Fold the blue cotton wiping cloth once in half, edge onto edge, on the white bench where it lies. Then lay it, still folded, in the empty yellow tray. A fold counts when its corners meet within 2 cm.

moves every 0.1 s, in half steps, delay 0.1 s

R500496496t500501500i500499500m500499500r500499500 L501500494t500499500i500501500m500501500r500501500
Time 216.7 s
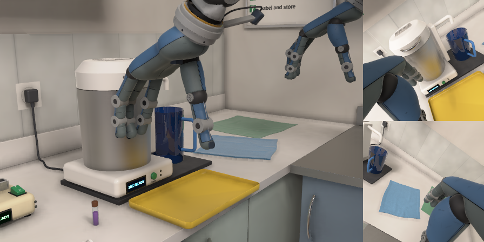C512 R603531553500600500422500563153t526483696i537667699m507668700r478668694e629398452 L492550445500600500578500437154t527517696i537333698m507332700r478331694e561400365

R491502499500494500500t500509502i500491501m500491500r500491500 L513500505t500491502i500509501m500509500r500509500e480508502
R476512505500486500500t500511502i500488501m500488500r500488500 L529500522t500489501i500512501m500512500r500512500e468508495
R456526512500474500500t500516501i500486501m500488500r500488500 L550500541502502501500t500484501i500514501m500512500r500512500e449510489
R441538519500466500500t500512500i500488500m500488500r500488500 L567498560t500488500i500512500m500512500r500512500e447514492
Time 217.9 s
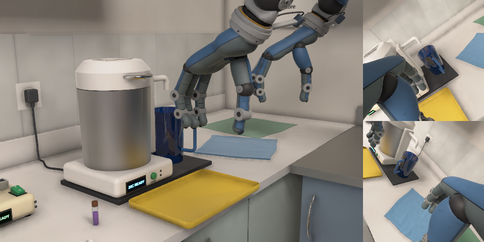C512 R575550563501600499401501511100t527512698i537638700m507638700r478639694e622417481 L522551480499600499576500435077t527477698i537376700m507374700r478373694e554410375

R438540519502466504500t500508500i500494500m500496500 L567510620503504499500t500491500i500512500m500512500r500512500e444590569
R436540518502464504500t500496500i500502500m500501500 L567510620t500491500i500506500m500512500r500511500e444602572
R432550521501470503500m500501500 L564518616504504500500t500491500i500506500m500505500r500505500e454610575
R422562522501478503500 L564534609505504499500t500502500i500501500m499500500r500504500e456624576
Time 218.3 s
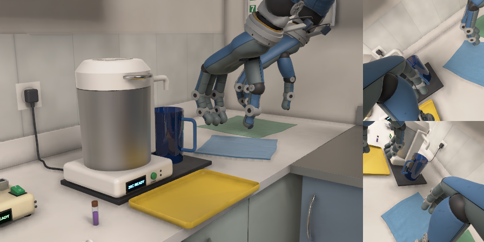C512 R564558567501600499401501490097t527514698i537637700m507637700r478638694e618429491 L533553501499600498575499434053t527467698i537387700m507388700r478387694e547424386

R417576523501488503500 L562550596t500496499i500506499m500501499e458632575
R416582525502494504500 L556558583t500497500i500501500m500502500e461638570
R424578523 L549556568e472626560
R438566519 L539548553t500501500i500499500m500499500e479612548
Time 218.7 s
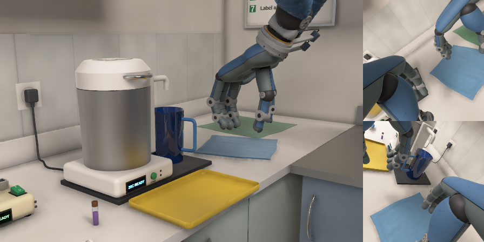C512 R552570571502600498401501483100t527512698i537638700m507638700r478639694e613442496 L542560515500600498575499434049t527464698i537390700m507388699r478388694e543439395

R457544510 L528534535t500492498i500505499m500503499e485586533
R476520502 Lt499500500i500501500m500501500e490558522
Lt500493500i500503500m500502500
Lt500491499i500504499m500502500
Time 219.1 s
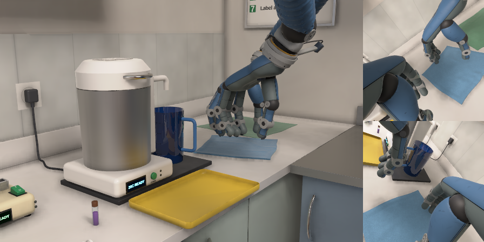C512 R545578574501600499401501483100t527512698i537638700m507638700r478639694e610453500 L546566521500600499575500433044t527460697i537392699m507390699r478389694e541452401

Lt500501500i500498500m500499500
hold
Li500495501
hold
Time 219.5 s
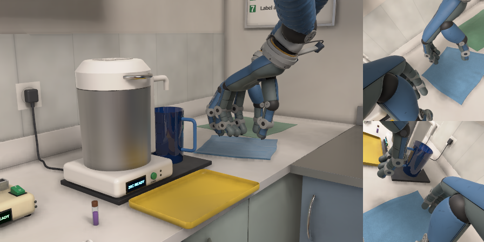C512 R545578573500600500401500484100t527512698i537638700m507638700r478638694e610453500 L546566521500600500574500433045t526461697i537390699m507389699r478389694e540452401

R502494497 L501494494
hold
R502492497
hold
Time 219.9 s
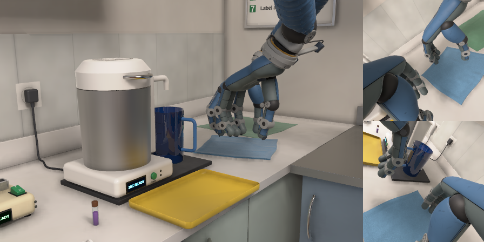C512 R545577573500600500401500484100t527512698i537638700m507638700r478638694e610452500 L546566521500600500574500433046t526461698i537390700m507389699r478389694e540452400

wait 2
R500496496
R500498496
R500512496
R502528497
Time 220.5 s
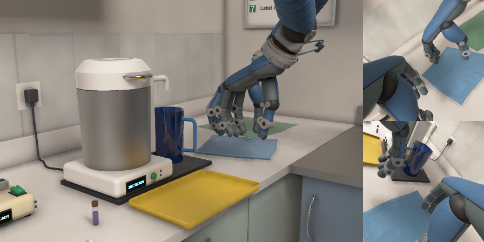C512 R545578574500600500401500484100t527512698i537638700m507638700r478639694e610453500 L546566521500600500574500433046t526461698i537390700m507389699r478389694e540452400

R501538498
R501532498
R501518498
R502508497
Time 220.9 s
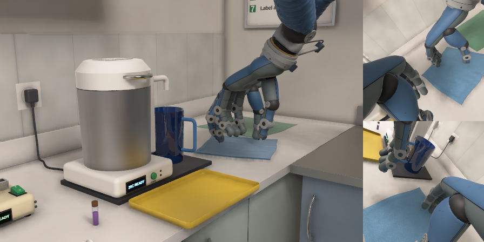C512 R545584574500600499401500484100t527512698i537638700m507638700r478638694e610457502 L546566521500600500574500433046t526461698i537390700m507389699r478389694e540452400

R503502495
R503502495
R502500497
hold
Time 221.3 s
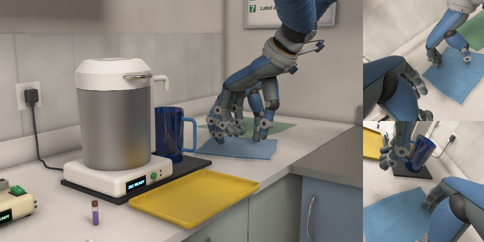C512 R545585574500600500401500484100t527512698i537638700m507638700r478638694e610457502 L546566521500600500574500433046t526461698i537390700m507389699r478389694e540451400

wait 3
R500496496
R500500496
R500502496
R502502497
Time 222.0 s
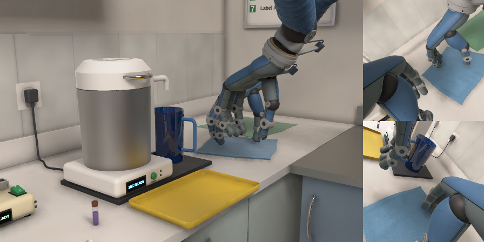C512 R545585574500600500401500484100t527512698i537638700m507638700r478638694e610457502 L546566521500600500574500433046t526461698i537390700m507389699r478389694e540451400

R501500498
hold
hold
R500496496
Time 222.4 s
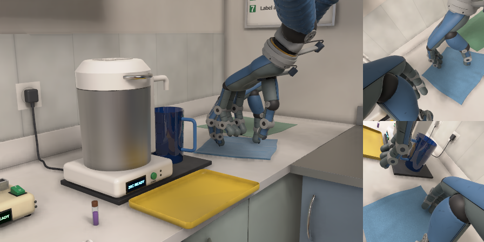C512 R545586574500600500401500484100t527512698i537638700m507638700r478638694e610458502 L546566521500600500574500433046t526461698i537390700m507389699r478389694e540452400

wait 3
R500498496
hold
R502500497
hold
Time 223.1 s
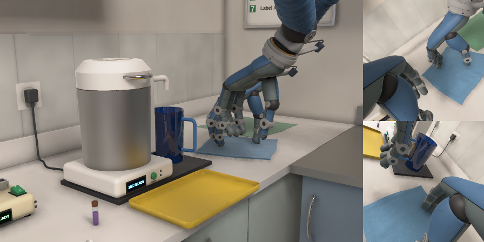C512 R545587574500600500401500484100t527512698i537638700m507638700r478638694e610458502 L546566521500600500574500433046t526461698i537390700m507389699r478389694e540452400

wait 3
R500498496
R500500496
hold
hold
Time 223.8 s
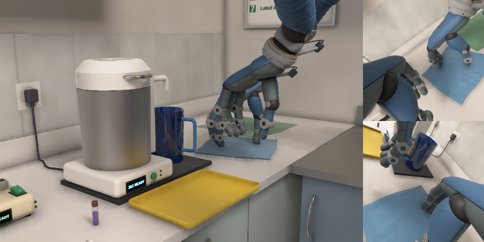C512 R545587574500600500401500484100t527512698i537638700m507638700r478638694e610458502 L546566521500600500574500433046t526461698i537390700m507389699r478389694e540452400

hold
R501500494500502500500t500500499
R503500479500506500500
R505500464500512500500
R506500446500518500500
R508500438501520498500
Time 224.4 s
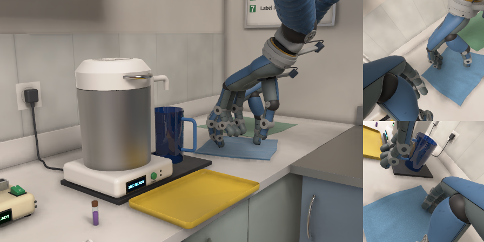C512 R545587572499600500401499487100t526512697i537638700m507638699r478639694e610456501 L546566521500600500574500433046t526461698i537390700m507389699r478389694e540452400

R509500441499518497500
R508498451499514497500t500501501
R506500469
R505500484498504499500
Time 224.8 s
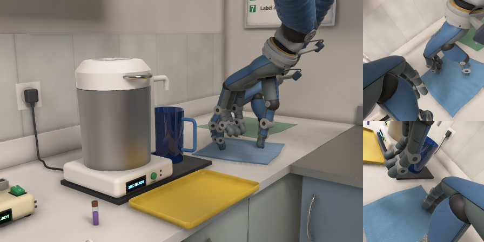C512 R546587563499600501400499498100t526512697i537638700m507638699r478638694e610446496 L546566521500600500574500433046t526461698i537390700m507389699r478389694e540452400

Rt501500500
hold
Rm500499500
hold
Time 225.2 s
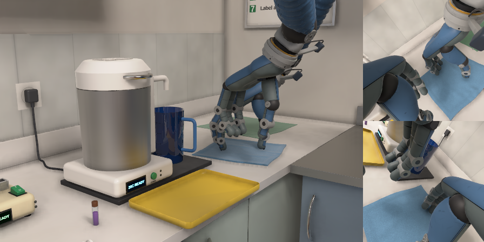C512 R546587562499600500400499500100t526512698i537638700m507638699r478638694e610445495 L546566521500600500574500433046t526461698i537390700m507389699r478389694e540452401

R502488497 L494502506
R503468499t502500500 L485512521
R510452515500506500500i501499499 L475526543
R518446541500514500500t501500500e501502503 L466536561502498501500e508610542
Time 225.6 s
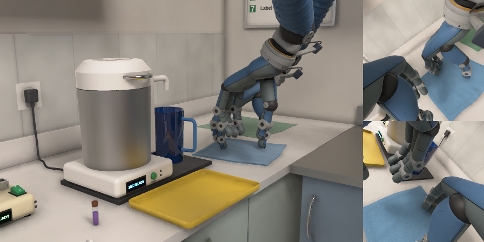C512 R547585562500600500400500500099t527512698i537638700m507637699r478638694e610444495 L545568523500600500574500433046t526461698i537390700m507389699r478389694e540453401

R522458545500516500500t499500500i500501500m500501500 L468532555e503610539
R516474532i499501501 L478522534
R506488510 L488510512
hold
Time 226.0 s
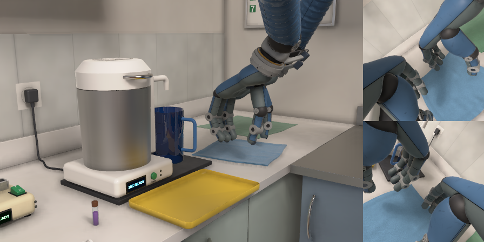C512 R549579569499600500400499507100t527512698i537638700m507638699r478638694e612441494 L540573532500600499575499434046t526461698i537390700m507389699r478389694e541467406

R500494496501500498500 L499494495
hold
hold
hold
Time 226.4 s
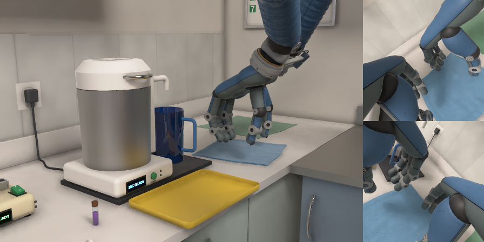C512 R549579568500600500400500507100t527512698i537638700m507638699r478638694e611441494 L540573532499600500575501434046t526461698i537390700m507389699r478389694e540467406

R513496529500510500500t500505500i500496500m500495500r500495500 L488512521500498500500
R527494557500520500500t500512500i500489500m500488500r500488500 L478522542e527598532
R534494573500524500500m500488500r500488500 L474528552e524636535
R532496565500522500500t500511500i500489500m500488500r500488500 L478528545501498498500e514652524
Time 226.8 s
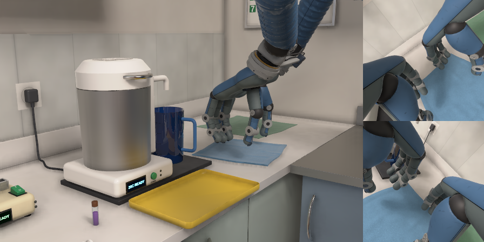C512 R553579576500600499401501516081t527521698i537629700m507628699r478628694e613443497 L538576538500600499575500434046t526461698i537390700m507389699r478389694e543477410

R519496539502514501500t500509500i500488500m500488500r500488500 L480520523e507618516
Rt500509500i500488500m500488500r500488500
Rt500509500i500488500m500489500r500490500 L491502492503498502500
R500492496t500509500i500494500m500495500r500495500
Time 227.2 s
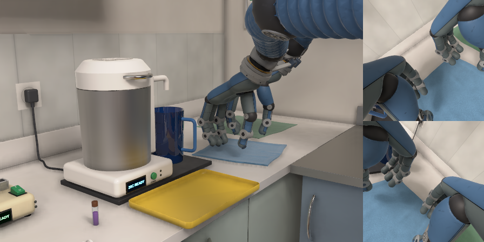C512 R555579581500600499402500521059t527531698i537617700m507615700r478616694e614444498 L535579541500600499576499435046t526461698i537390700m507389699r478389694e542489411

Rt500500499m500499500r500497500
Rt500507498i500493498m500497499 L502498497502500501500
Rt499499500i500498500m500499500
Rt500508499i500495499m500498499
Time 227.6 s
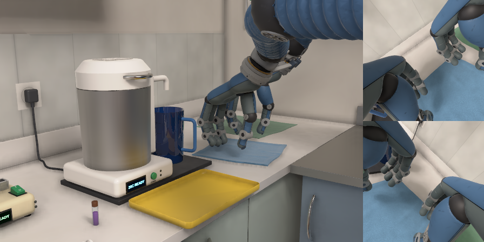C512 R555579581500600500402500522047t527537697i536609699m507611699r478612694e614444498 L535579541500600500576500435046t526461698i537390700m507389699r478389694e542489410

R500494496t501514498i500493499m500497499
Rt500501500i500501500m500500501
Rt500504500i500499500m500498500
R500494493t499492502i501507501m500502501 L504494493
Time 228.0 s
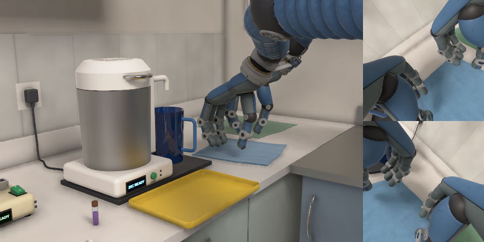C512 R555579581500600500402500522039t527543697i536607699m507610699r478611694e614444498 L535579541500600500576500435046t526461698i537390700m507389699r478389694e541489410

hold
hold
R500494496i500501500
hold
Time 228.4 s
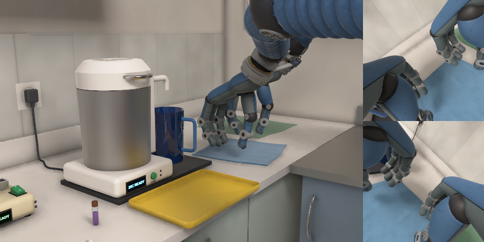C512 R555578581500600500402500522046t526539698i537611699m507610699r478611694e614443498 L535579541500600500576500435046t526461698i537390700m507389699r478389694e541489410

hold
R500502496 L500504493
R500516493 L499516490
R498528492 L497528489
R498536492 L499534490
R499530495 L500532493
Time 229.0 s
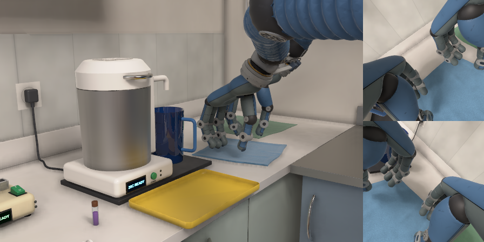C512 R555581580500600500402500522046t526539698i537611699m507610699r478611694e614445499 L535581540500600500576500435046t526461698i537390700m507389699r478389694e541490410

R502520497 L501522494
R502510497 L503512495
R502504497 L503504495
R500502496 L501502494
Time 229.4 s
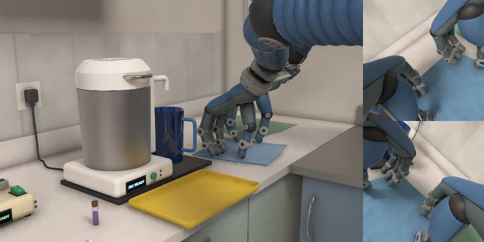C512 R554586580500600500402500522046t526539698i537611699m507610699r478611694e614448500 L535586540500600500576500435046t526461698i537390700m507389699r478389694e541492410

R500500496
hold
hold
hold
